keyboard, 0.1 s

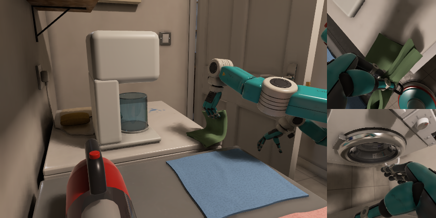R 425 417 861, 6 100 -3, -91 7 41, 63, tips 10 -8 81, 14 69 82, 3 70 83, -8 70 80, -19 69 68. L 176 242 773, 44 86 27, 79 -51 33, 1, tips 9 -23 84, 13 -35 83, 3 -34 84, -8 -28 80, -18 -30 72. Camera 1169, 0 27 96, 100 0 0

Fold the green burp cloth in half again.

L> x1
